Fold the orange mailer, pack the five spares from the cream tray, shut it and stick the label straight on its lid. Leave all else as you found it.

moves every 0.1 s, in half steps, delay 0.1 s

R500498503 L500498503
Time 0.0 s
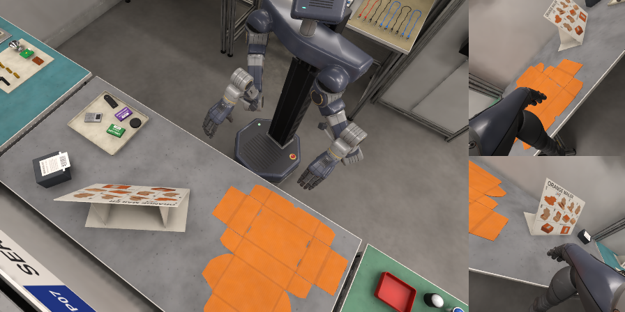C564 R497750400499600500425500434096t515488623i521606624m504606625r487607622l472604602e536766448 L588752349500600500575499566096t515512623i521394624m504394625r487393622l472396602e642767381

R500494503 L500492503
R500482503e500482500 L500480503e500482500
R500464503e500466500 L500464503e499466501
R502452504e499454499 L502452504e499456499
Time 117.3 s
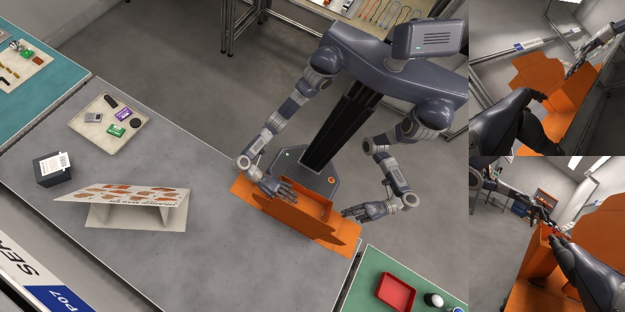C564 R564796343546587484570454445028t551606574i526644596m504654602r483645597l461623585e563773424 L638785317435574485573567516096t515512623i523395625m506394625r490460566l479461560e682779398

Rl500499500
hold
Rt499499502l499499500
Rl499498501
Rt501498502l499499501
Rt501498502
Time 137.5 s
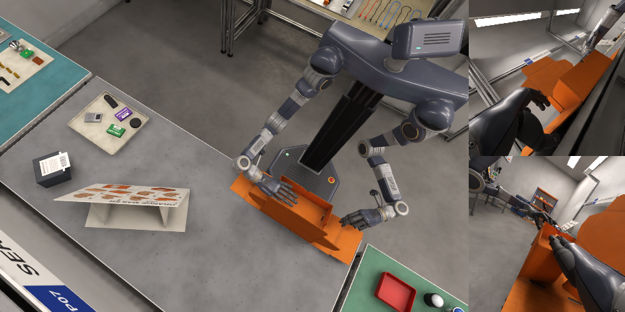C564 R564795343546588485569454444028t550605575i526644596m504654602r483645597l458630572e563773423 L636786303426557465561580501061t515492624i524416626m506417626r490460566l478461559e678780390

Rl501497506 L511444485511516485500t500502500
Rl501498505 L494450497509514487500t500499500
Rl500498504 L494476500505506494500
Rt502499500l500498504 L499494501501502499500t499497500
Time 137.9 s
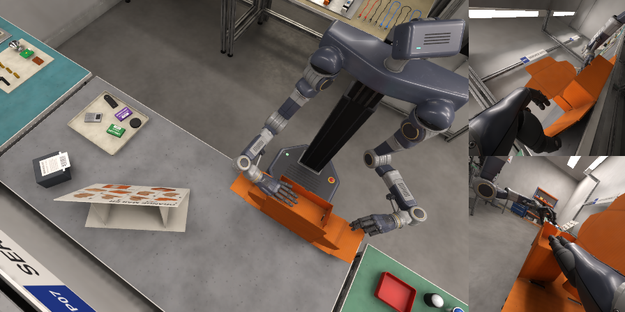C564 R564795343546588485569454444028t550605575i526644596m504654602r483645597l460627578e563773423 L639778300428565474567574500065t516495624i524416626m506416626r490460566l478461559e682781382

Rl500498503 Lt499496500
Rl500498503 Lt499495500
R506514505504500496500t502499501l500498503 Lt499495500
R507508507507500493500t501500501
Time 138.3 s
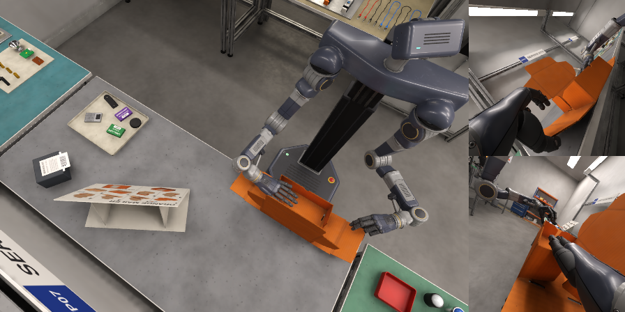C564 R564795343546588485569454444028t550605574i526644596m504654602r483645597l460624582e563773423 L639777300428565476567574500062t515493624i524416626m506416626r490460566l478461559e682781382

R506502508510500493500l500499502 Lt499496500
R504498507510500493500t501499500l500499502 L499498501
R504496504l500500501 L493490504503506497500
R503498503504500496500t502499500l500499502 L486476509507514490500
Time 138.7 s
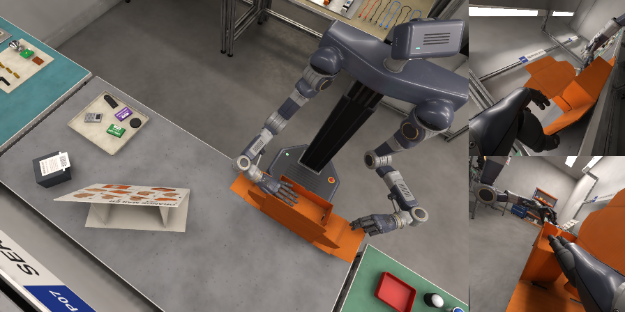C564 R565795344549587489568455442029t552605575i526644596m504654602r483645597l460623584e563773423 L638777300428565476567574500060t514490624i524416626m506416626r490460566l478461559e683781381

Rt501500500 L481466512509518484500
Rt502500500 L478464512511520483500t501498500
Rl500498501 L475466512511522483500
Rt502499500l501498502 L472468515508522483500
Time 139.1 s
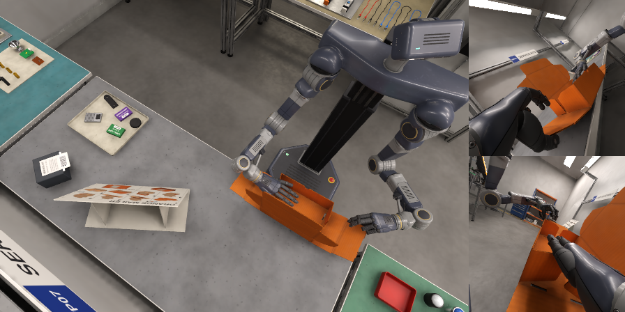C564 R565794344550586490567454442029t554604575i526644596m504654602r483645597l460623586e563773423 L634770303434575491575566495059t514490624i524416626m506416626r490460566l478461559e687780370

Rt502499500l500499500 L470472518506522481500t501499500
Rl500501499 L470474521506522481500
L478480515505516486500e515486454
L490490507503508494500
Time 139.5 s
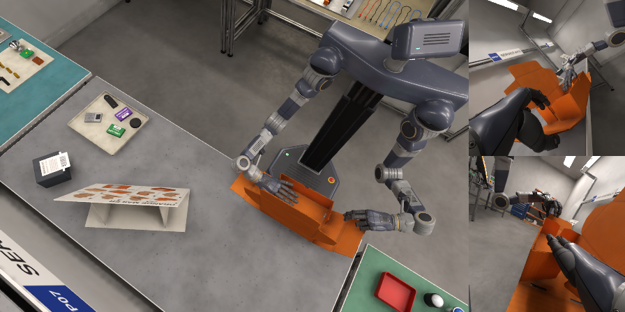C564 R565794344550586490567454442030t556603575i526644596m504654602r483645597l460622586e563773423 L628765307445583505582555485060t515491624i524416626m506416626r490460566l478461559e690777359

Rl500501499 Lt501498500
Rt499500500
Rl500501499
hold
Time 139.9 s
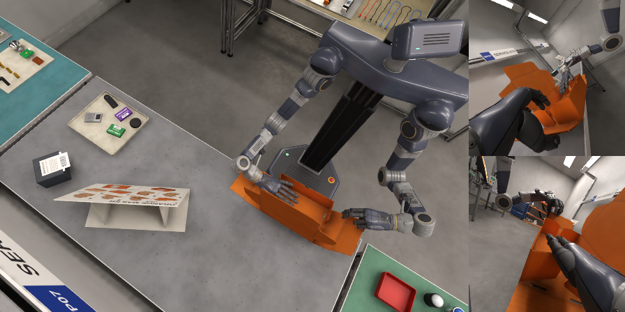C564 R565794344550586490567454442030t556604574i526644596m504654602r483645597l460623585e563773423 L628764308446584507583554484060t515491624i524416626m506416626r490460566l478461559e691777358

Rt499501499
Rt499501499 L499500501
Rt498501499
Rt497501500
Rt496501500
hold
Rt497501500l500499501 Lt500498501
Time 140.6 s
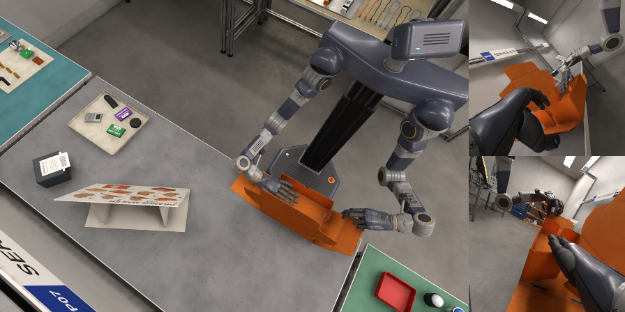C564 R565794344550586490567454442028t551605573i526644596m504654602r483645597l460623584e563773423 L628764308446584507583554484060t515491624i524416626m506416626r490460566l478461559e691777358

Rt498501501 L496498504
L482492513500506494500
L468488520501510487500t500497500
Rt500499500 L463486523501512484500
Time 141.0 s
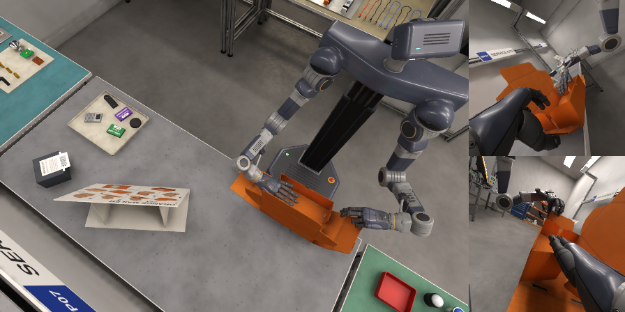C564 R565794344550586490567454442028t550606574i526644596m504654602r483645597l460622585e563773423 L624763310451586509584550481061t515492625i524416626m506416626r490460566l478461559e690776355

Rt499499500 L463488525499510486500
Rt501499500 L463492528498510490500
L460494531498510493500t501497500
Rt501500501 L457496531497508492500
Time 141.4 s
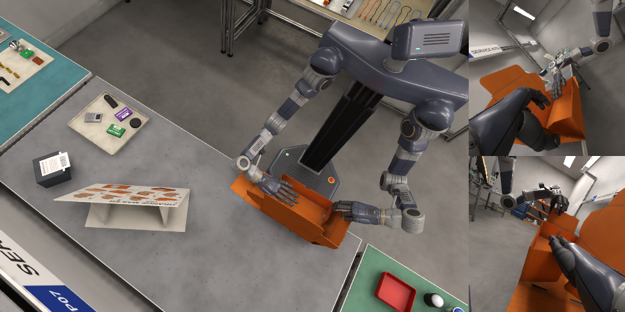C564 R565794344550586490567454442029t550605574i526644596m504654602r483645597l460622585e563773423 L616762316459591512587542474061t515492625i524416626m506416626r490460566l479461559e689774350

R502504504 L461498530498508493500t501495500l500500501
Rt498501500l500501500 L477498519
Rt500499500 L493498507500500500500
Rt501499500 L500498503500500500500t502493500
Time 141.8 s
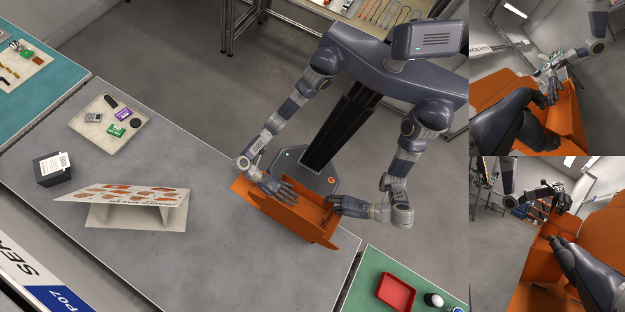C564 R565794344550586490567454442028t550606575i526644596m504654602r483645597l460623585e563773423 L611761319463592512587539470063t514493625i524416626m506416626r490460566l479461560e687774348

Rt501499500l500501499 Lt502492499l501501500
Rt502500500 Lr500499500
Rt501500500 L507496496502500504500t501497500m500501500
Rt500501500l500499501 L537484466505496513500t501490500i499504500m500505499r500500499l500500499
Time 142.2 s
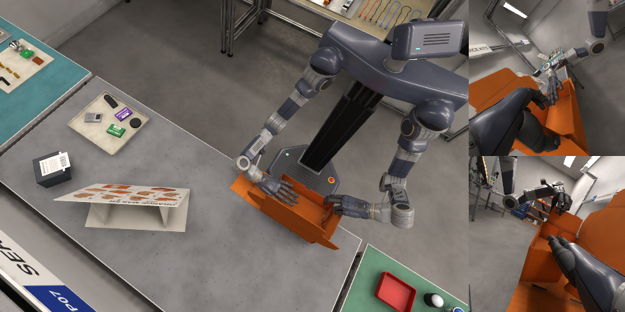C564 R565794344550586490567455442029t552605575i526644596m504654602r483645597l460624584e563773423 L612761319463592513587540470062t515493624i524416626m506416626r490460566l479461560e687774348

Rt499500500 L570476434506494520500t501480499i499509499m500510498r500500497l500500498
L589488422506492520500t502470496i499514499m500514497l500500497
Rl500500499 L592510425505492515500t499503500i500499500m500497501r500500501l500500501
Rt499500500 L588530426503494511500t499514501
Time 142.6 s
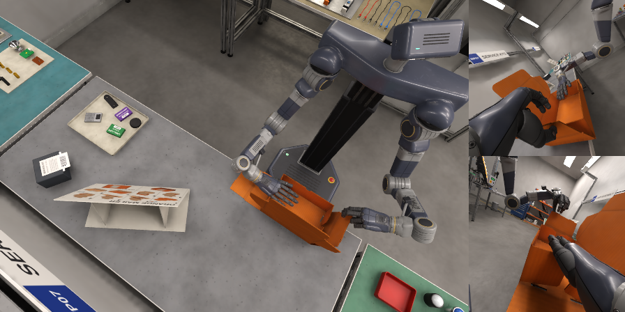C564 R565794344550586490567455442029t551605574i526644596m504654602r483645597l460623585e563773423 L629759303449585514582552476029t516471623i523426625m506427624r490460564l479461558e692772346

Rt499501500l500499500 L584540425502496507500l500500502e529482478
Rt498501500l500499501 L579542424502496504500t500507500m500497500e531476469
Rl499500500 L570538428502496504500e526474467
Rt501499500l500501499 L541522459
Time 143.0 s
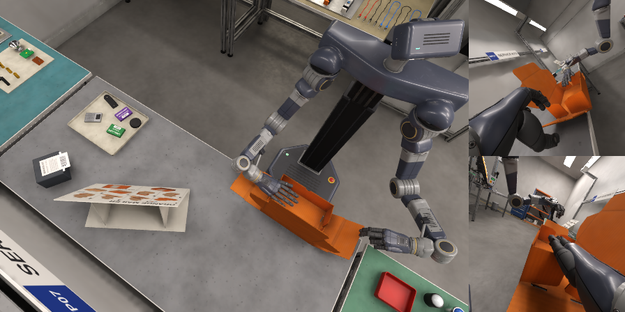C564 R565794344550586490567455442028t550606574i526644596m504654602r483645597l460622585e563773423 L644767288445582514580557480055t515488624i523419625m506418625r490460566l479461560e696769343

Rl500501500
Rt502499500
Rt500501500l500499502
Rt499501500l500499500
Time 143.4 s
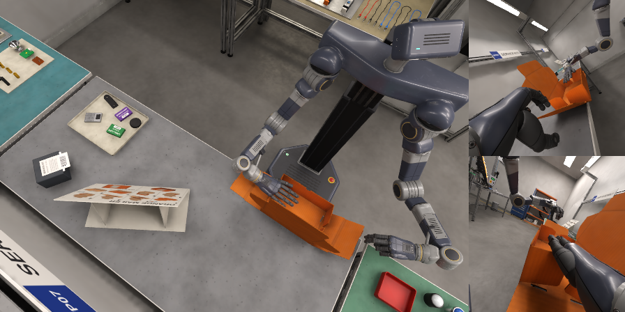C564 R565794344550586490567455442029t551605574i526644596m504654602r483645597l460624585e563773423 L647769285444582514579557480055t515488624i523419625m506418625r490460566l479461560e698767340

Rt498501500l500499500
Rt501499500l500499500
Rt501499500l500499501
Rt503499500
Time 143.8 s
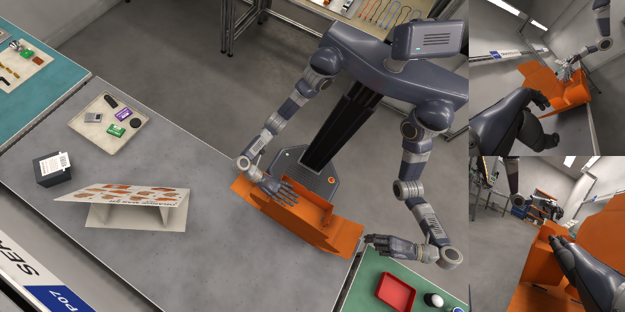C564 R565794344549586490567455442029t551605574i526644596m504654602r483645597l460622585e563773423 L647769285445582514580557480055t515488624i523419625m506418625r490460566l479461560e698767340

Rt502499500
L503502500
L512528490499500499500
Rt499500500l500501500 L523558481498500496500
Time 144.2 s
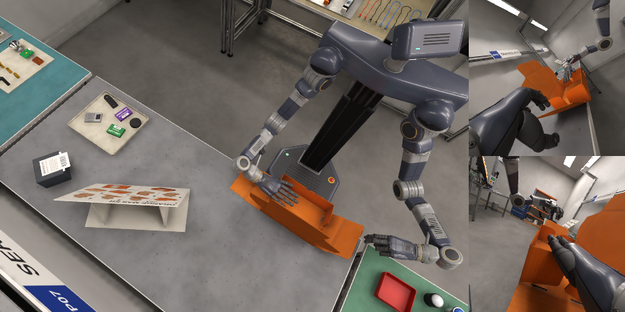C564 R565794344550586490567455442029t553604574i526644596m504654602r483645597l460622586e563773423 L648771284445582513580557480055t515488624i523419625m506418625r490460566l479461560e699767340

L529574475
L526576478498500496500
Rl500498502 L500558500498502493500
Rt501500500l501497503 L467532524498504496500
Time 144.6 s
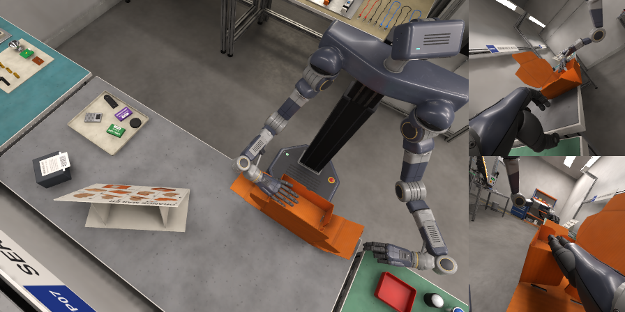C564 R565794344549586490567455442029t552605574i526644596m504654602r483645597l460622586e563773423 L652787280448584514581554479055t515488624i523419625m506418625r490460566l479461560e699766339

L441498540503508514500
Rl500501499 L425468548508512532500
Rt499500500l499502497 L417448551513516536500
L411438554513520534500e470508505
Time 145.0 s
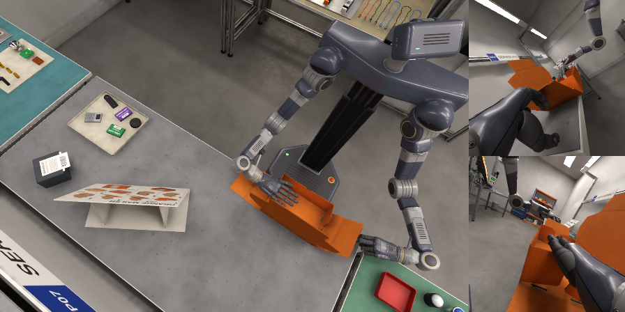C564 R565794344550586490567455442029t553605574i526644596m504654602r483645597l461621587e563773423 L639783288437575521571566476055t515488624i523419625m506418625r490460566l479461560e695769342

Rl499501498 L406446557511520526500
R502508504t500500501l499501498 L404464559509520522500
R502510504t501500501l500502498 L415492550506520514500
R500510503t500500501 L429518538502520504500
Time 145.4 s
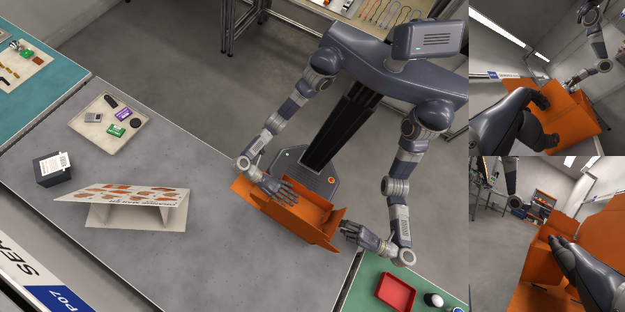C564 R565794344549586490567454442029t552605574i526644596m504654602r483645597l460623584e563773423 L616773302429559539552580471055t515488624i523419625m506418625r490460566l479461560e685771344

R501512501t499500500l500501499 L444520530497514494500i501498500
R503514503 L456510527491504486500
Rt498500500l500499501 L465506522482500472500
Rt498501500 L475506518474500460500
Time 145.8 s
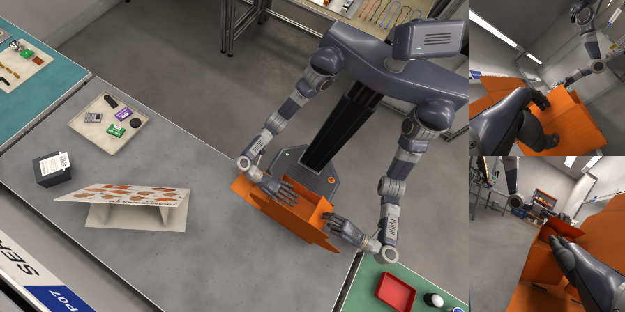C564 R565795344549587489568455442028t550605574i526644596m504654602r483645597l460624583e563773423 L607776308439569539558572463055t515488624i524418625m506419625r490460566l479461560e683771343

L479508513470500453500
Rl500499501 L482510511468498449500i500501500m500499501e505488477
Rt500499501l500499501 L485512510468498449500m500499501e502484472
Rt502498501l500499501 L486512509469500452500
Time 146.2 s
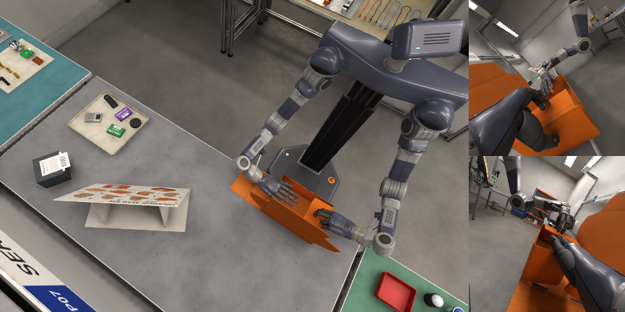C564 R565795344549587489568455442027t548606574i526644596m504654602r483645597l460623585e563773423 L604779310469593519579536450056t515488624i524418625m506418625r490460566l479461560e683769338

R501512501l500500501 L490514507476502461500
Rt502499501 L499516504483504474500
Rl500499501 L501516501487504479500
Rt500500501l499500500 L503514500488504481500
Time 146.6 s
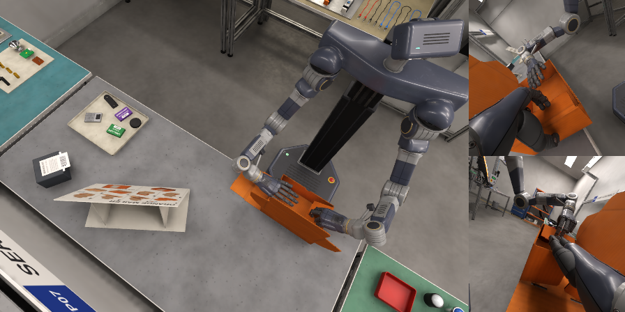C564 R565795344549587489568455442028t550606574i526644596m504654602r483645597l460623585e563773423 L604783310492600505583510445056t515488624i524418625m506417626r490460566l479461560e681766334

L512510492491504486500m500501500
Rl499500500 L521506487493502490500
Rl500499501 L518502489m500502500
Rt501499500 Lm500503500
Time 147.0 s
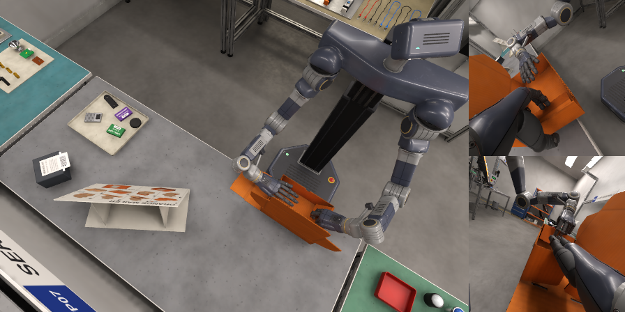C564 R565795344549587489568455442028t549606575i526644596m504654602r483645597l460623585e563773423 L607784308500600500582500443058t515488624i524416625m506416626r490460566l479461560e681764333

Li499502500m500504500
Rt502499500 Li499503500
Lm500505499
Rt501500500l501500500
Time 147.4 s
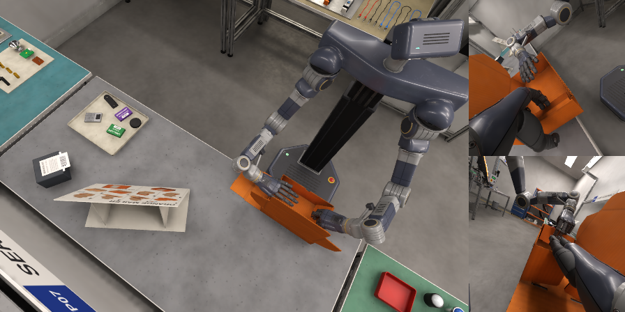C564 R565795344549587489568455442028t549606574i526644596m504654602r483645597l460623585e563773423 L608784308500600499582500443057t515488624i524417625m506416626r490460566l479461560e681764333

R501512501503500497500 Li500503500m500505499
R500514500501500499500 Li500504500m500505499
R499514499499500499500t500500501
R500514497499500499500t500500501l499500500 Lm500505499
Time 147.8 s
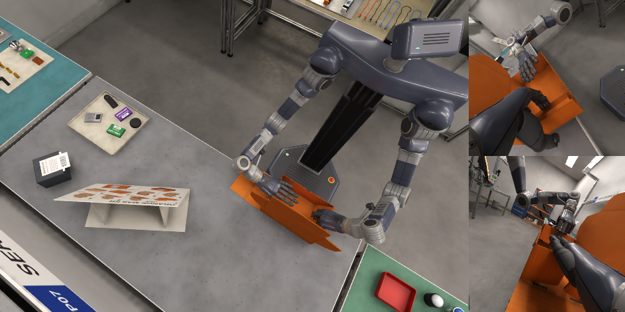C564 R564795344547587487569454443027t548606574i526644596m504654602r483645597l461623585e563773423 L608784308500600499582500443056t515488624i524418625m506418625r490460566l479461560e681764333

R500516497499500499500
R500516497499500501500t502499501
Rt503498501
R501514501
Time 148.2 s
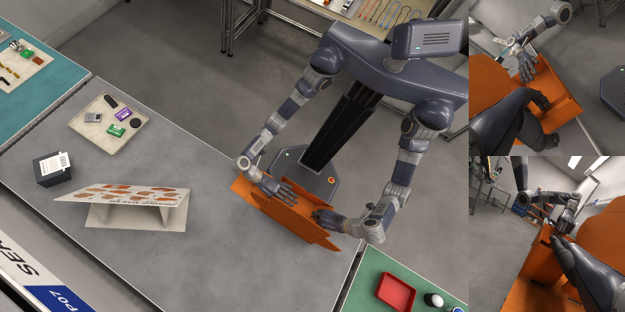C564 R564796343545588485570454445027t548606574i526644596m504654602r483645597l460623585e563773423 L608784308500600499582500443055t515488624i524418625m506418625r490460566l479461560e681764333

Rt504498501
Rt506497501
Lt500497500i500502500m500502500
Rl499499500 L500500497501500501500t500495500i500501500m500501500
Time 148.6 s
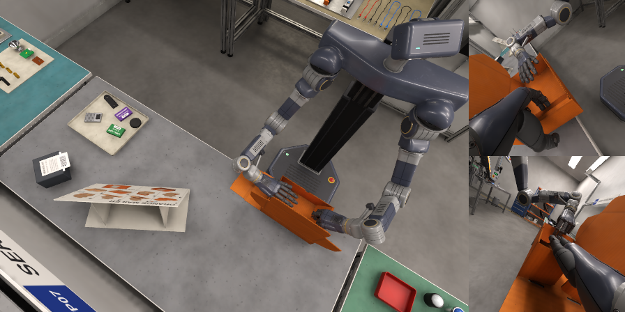C564 R564796343545588485570454445029t550605574i526644596m504654602r483645597l460623585e563773423 L608784308500600499582500443055t515488624i524418625m506418625r490460566l479461560e681764333

L501500496504500504500i500501500m500500501
L503500497503498506500t500496500i500501500
Rt502499501 L503502497503498506500t500496500i500501500
Rl500501499 Lt500496500i500501500m500501499
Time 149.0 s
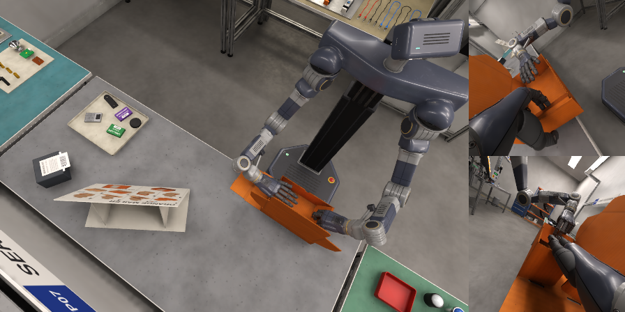C564 R564796343545588485570455445029t552605574i526644596m504654602r483645597l460622585e563773423 L608784307496600502583504444051t515483624i524417626m507417626r490460566l479461560e682765333

Rt501500501 L499500499501500501500i499500500
Rt499500500 Lt500497500i499500500
Rt499500500 L500500500t500497500i499500500m499500500
Rt499500500 L500500500496500496500i501500500
